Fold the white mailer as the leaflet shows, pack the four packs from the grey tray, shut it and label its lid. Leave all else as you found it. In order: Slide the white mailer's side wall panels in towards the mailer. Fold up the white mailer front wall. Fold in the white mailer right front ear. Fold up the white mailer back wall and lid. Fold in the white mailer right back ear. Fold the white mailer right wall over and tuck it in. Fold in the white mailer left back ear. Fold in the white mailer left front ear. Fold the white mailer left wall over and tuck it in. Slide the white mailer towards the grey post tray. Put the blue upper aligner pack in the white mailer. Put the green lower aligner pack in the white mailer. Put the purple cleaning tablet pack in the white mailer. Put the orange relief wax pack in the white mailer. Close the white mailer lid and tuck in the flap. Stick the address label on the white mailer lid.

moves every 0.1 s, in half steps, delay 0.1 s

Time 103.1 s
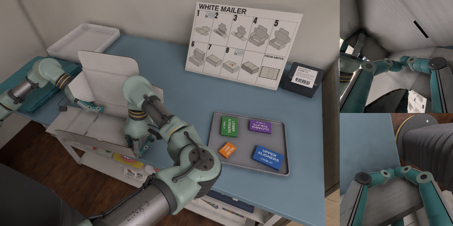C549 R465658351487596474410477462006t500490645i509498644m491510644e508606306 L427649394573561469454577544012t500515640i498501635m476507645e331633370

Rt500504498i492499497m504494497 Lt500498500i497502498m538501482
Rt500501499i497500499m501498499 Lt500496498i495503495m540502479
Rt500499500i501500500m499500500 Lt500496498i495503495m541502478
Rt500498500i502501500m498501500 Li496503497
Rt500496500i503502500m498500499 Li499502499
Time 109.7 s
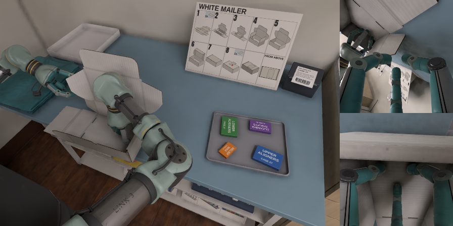C549 R452659371500600501425501434044t500469645i526516644m476516644e493615315 L396644416578558476457577547022t500519645i516491645m484490645e314624370

L518518538518520502500t500496501i498501501m503502501
L533522543518520502500t500495500i496502500m504503500
L547524546518520502500
L557526544517518503500t500494500i496503500m505503500
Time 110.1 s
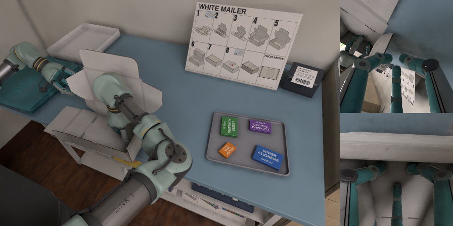C549 R452659371500600501425501434044t500469645i526516644m476516644e494615315 L399647423574561473463571560012t500513647i513492647m487493647e324618376

L565522529514514503500t500495500i496503500m505502500
L569520510511510502500t500494500i496503500m505503500
L569516486t500494500i495502500m505503500
L562512467i495502500m505503500
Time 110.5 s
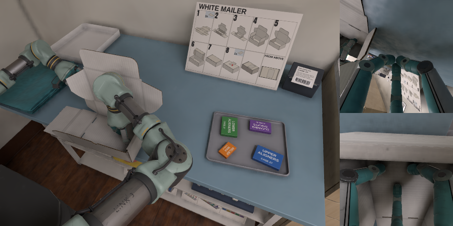C549 R452659371500600501425501434044t500469645i526516644m476516644e493615316 L407651426572564472466567566002t500507647i509495647m492495647e334614379

L526506445501498502500t500497499i495503499
L485500426501494502500t500492496i491506495m510506494
L449496411500490500500t500488493i486508491m515509490e386570450
L437494400500486500500t500481488i478513483m523514482e377570440
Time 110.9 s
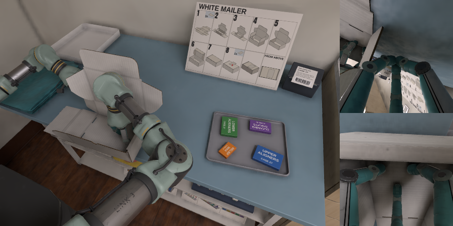C549 R452659371500600501425501434044t500469645i526516644m476516644e493615316 L411652418571565473465566567000t500506648i507496647m494496648e332620377

L449494393500482500500t500476484i472516476m529518475e388568432
L471492387501476502500t500474482i470518473m531519471
L505494384501472504500
L536500388501466509500
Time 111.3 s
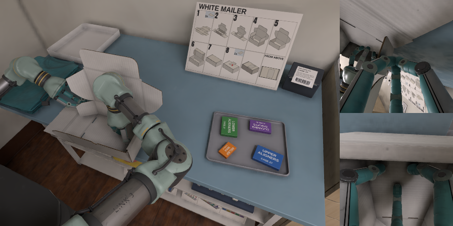C549 R452659371500600501425501434044t500469645i526516644m476516644e494615315 L404651401574566483456565562000t500505647i505496646m495496647e311632365

L566506404501458516500
L588510426502452521500
L605510455500450522500
L608508482499452520500
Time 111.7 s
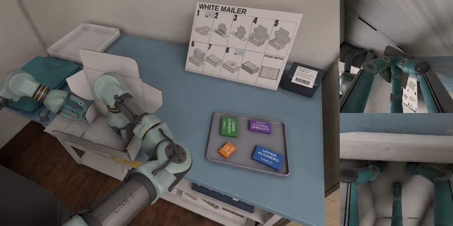C549 R452659371500600501425501434044t500469645i526516644m476516644e494615315 L412653389570572498440560553000t500505647i505496646m495496647e312637361

L583504498499464513500
L547498503500480507500
L497474492500498500500
L458446480499512496500
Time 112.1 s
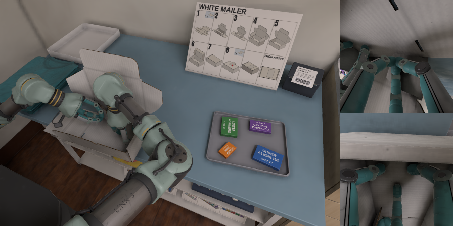C549 R452659371500600501425501434044t500469645i526516644m476516644e493615316 L424653388564576509428556540000t500505647i506496646m495496647e325638364

L436418465495516496500
L429406451488516496500
L418424434476516499500
L411450422467516500500
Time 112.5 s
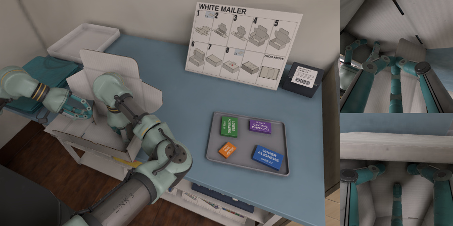C549 R452659371500600501425501434044t500469645i526516644m476516644e493615316 L415643383566575503432559543000t500505647i505496646m495496647e319634366

L427476436471514503500
hold
L482496480
L497500492496502501500
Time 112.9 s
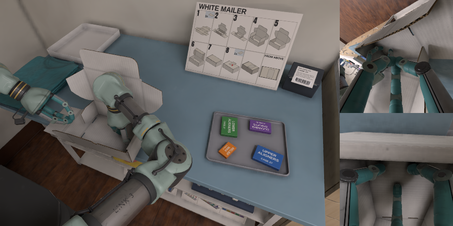C549 R452659371500600501425501434044t500469645i526516644m476516644e493615316 L404638373565575488434564539000t500505647i505496646m495496647e309631364

L501500497
hold
L497498495497500499500
L467498471486506500500
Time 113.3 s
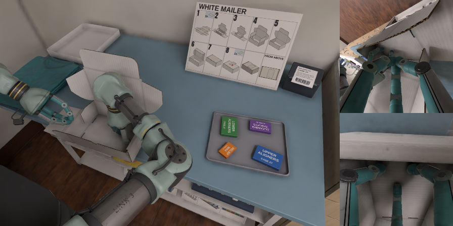C549 R452659371500600501425501434044t500469645i526516644m476516644e493615316 L404638373565575487434564539000t500505647i505496646m495496647e309631364

L435500445474512500500
L409514423469514501500e420514447
L403536418472514501500e408520429
L418568430479510502500
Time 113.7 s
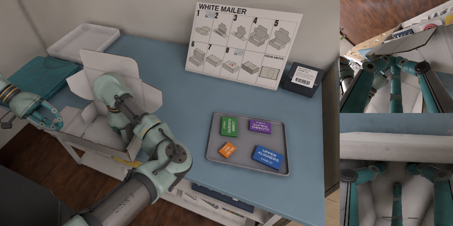C549 R452659371500600501425501434044t500469645i526516644m476516644e493615316 L395639365565572476436569534000t500505647i505496646m495496647e302632360

L442586455489506502500
L473570506498504508500
L499536553504506514500
L527504588510506519500
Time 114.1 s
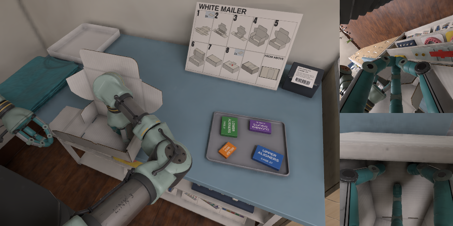C549 R452659371500600501425501434044t500469645i526516644m476516644e493615316 L386650359562572469436570533000t500505647i505496646m495496647e291636349

L552486597513508523500
L577482584514510525500
L596480566515512526500
L610484536514518525500
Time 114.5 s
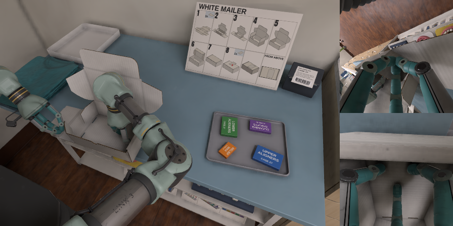C549 R452659371500600501425501434044t500469645i526516644m476516644e493615316 L393650373552580471430560539000t500505647i506496646m495496647e301630361

L618488509514524522500
L615494475513536516500
L604498454509544511500
L571500456506538506500
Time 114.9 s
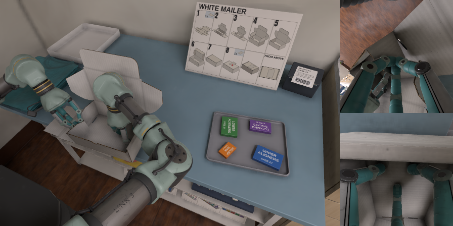C549 R452659371500600501425501434044t500469645i526516644m476516644e493615316 L411648373538587469432549555000t500505647i506497646m495496647e326623374

L535496473502522503500
L483482507500490500500
L437466535498466497500
L397454544497460495500e393498479
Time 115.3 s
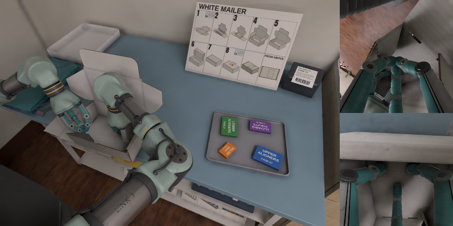C549 R452659371500600501425501434044t500469645i526516644m476516644e493615316 L414647371535588468435547560000t500505647i505496646m495496647e331621376

L375456536496466493500
L368472517492466481500
L370492499489462469500
L383510486486456457500e323550377
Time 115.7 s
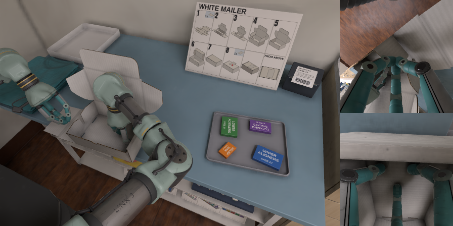C549 R452659371500600501425501434044t500469645i526516644m476516644e494615316 L396642376546585473428553545000t500505647i505496646m495496647e314621372

L398520479485454452500e324534360
L415524477487454451500e337510358
L430524477486456454500
L440524477488460456500
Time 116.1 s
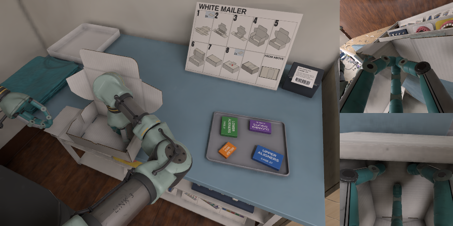C549 R452659371500600501425501434044t500469645i526516644m476516644e494615315 L380645373573566483437575521000t500505647i505496646m495496647e281628347

L444528480489460454500
L444536484491462453500e441544345
L444548487493460449500
L442566495496460443500
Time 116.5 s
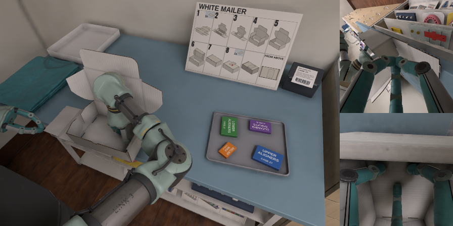C549 R452659371500600501425501434044t500469645i526516644m476516644e494615316 L373648371587548495452588507000t500505647i505496646m495496647e272631330

L445586503499458436500
L452604515503458431500
L473608528505462435500
L516586547504472452500
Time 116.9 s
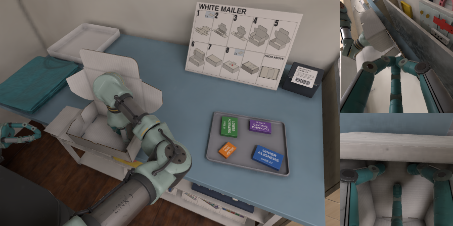C549 R452659371500600501425501434044t500469645i526516644m476516644e493615316 L365660373598517514483599499000t500505647i505496646m495496647e276647304

L551554555
L554526546
L536510526
hold
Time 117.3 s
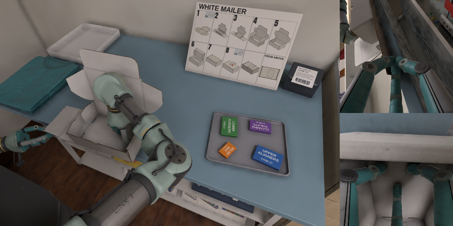C549 R452659371500600501425501434044t500469645i526516644m476516644e493615316 L370668380597500523500600500000t500505647i505496646m495496647e291660300

hold
hold
L505462497500492500500e500500486
R505524497 L508426497501488502500t500477484i473516477m528517475e492496481
L521396503499494503500
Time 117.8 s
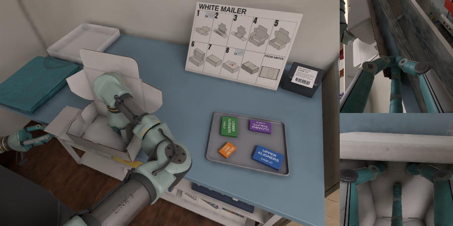C549 R452659371500600501425501434044t500469645i526516644m476516644e493615316 L371667381597500525500600500000t500505647i506496646m495496647e292660299

L537388512499508506500t500476483i472517476m529518474
L558392522499532510500t500483488i479513483m522514482
L572402527499552513500t500495496i491505494m509506493
L583420524499564517500t500511500i508495500m491496499
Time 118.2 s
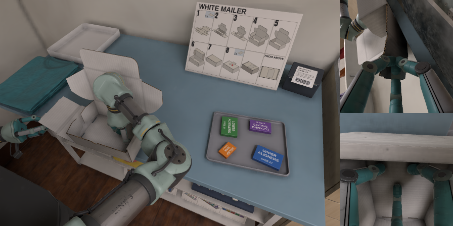C549 R452659371500600501425501434044t500469645i526516644m476516644e493615316 L375653382597502523498600500000t500505647i506496646m495496647e289657305

L585438521499566520500t500504500i503498500m497498500
L585454513499562517500t500510501i511493501m491495501
L587466505500558512500t500504500i508495501m495497500
L595476492501550504500t500511500i515490501m489494500
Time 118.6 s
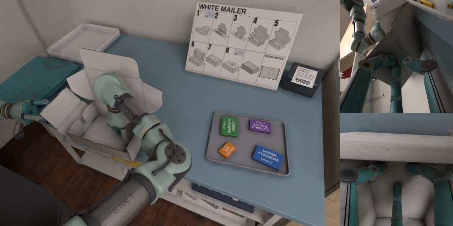C549 R452659371500600501424501435044t500469645i526516644m476516644e493615316 L388642385599511489489599502008t500513647i510495646m490494647e291648334

L602482481501540502500t500517500i522487500m485491500
L601488475505528518500t500523500i530483498m479488500e576486572
L590490477515516541500t500526500i536480496m477487500e554464572
L572494479522506560500i531482496
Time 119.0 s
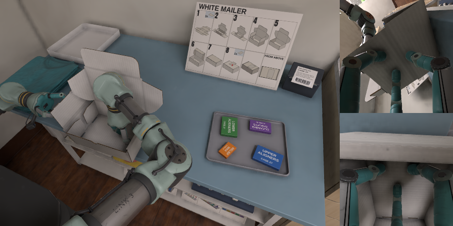C549 R452659371500600501424501435044t500469645i526516644m476516644e493615316 L402639382593514466487599505048t500532647i529483645m474485647e303645349

L557496484527500571500i518489497m485492500
L548502483529500574500i504497501m485491502
L544506483531500576500i491505504m485490502
L539512486529500574500i486508505m487491502
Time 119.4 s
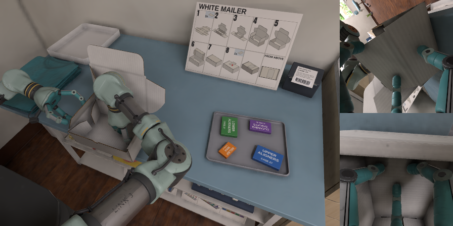C549 R453660372501600501424501435044t500468645i526515644m476515644e494615316 L411640379580551469453586519092t500550647i557467643m459476646e310632364

L533514488529500574500
L529518490529498574500i493504501m499500500
L526518492531498576500i495504501m506504500
L526522492531498576500i495503500m507505500
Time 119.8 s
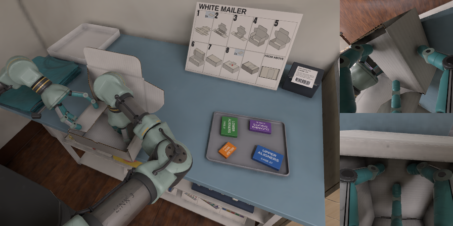C549 R453660372501600501424501434044t500468645i526515644m476515644e493615316 L415643378558578477428562529091t500550647i546473647m450471647e318621373

L524524494531498576500i496503500m506504500
L522528493531500576500m504503500
L517530493528500572500t500496500i496503500m504503500
L504524499521500553500i495503500m504503500
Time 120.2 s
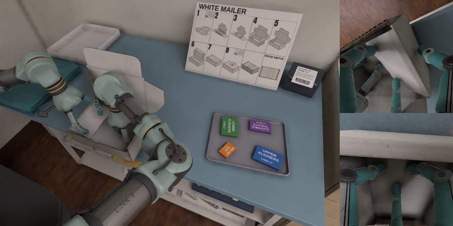C549 R453660372501600501425501434044t500468645i526515644m476515644e493615316 L418648377519598493409520536082t500550647i541476647m457475647e342603383

L491520504t500492500i492504500m507505500
L479520509t500488500i490506500m510506500
L475522509502500506500t500488500i490506500m510506500
L475526509t500501500i490507500m510507500
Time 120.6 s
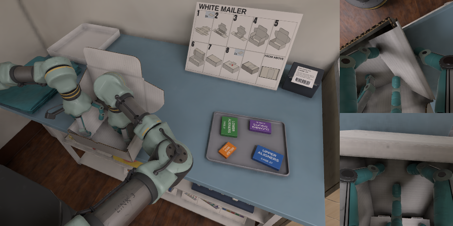C549 R453660372501600501425501434044t500468645i526515644m476515644e493615316 L417651377501600500407501536068t500541647i535479647m462478647e347599383

L477528508i490507500m511507500
L478526507500500500500i489507500m511507500
L478522507i495504499m505504499
Li495504499m506504499
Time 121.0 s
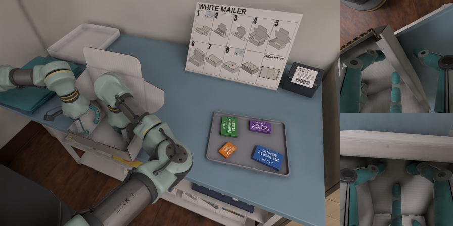C549 R453660372501600501425501434044t500468645i526515644m476515644e493615316 L414655379500600500407500537051t500542647i524485647m474484647e344601383

L495506503i499502499m505504499
L498502501i500503500
L498498501
L498496501m504506500
L498494501m505506499
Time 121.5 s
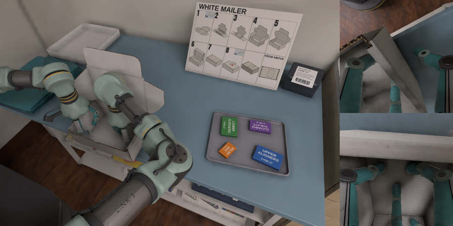C549 R453660372501600502425501434044t500468645i526515644m476515644e493615316 L413656379500600500407500537048t500542647i522485647m478484647e342602383

L497494499
L497492499m506507498
hold
Li499502499m506507498
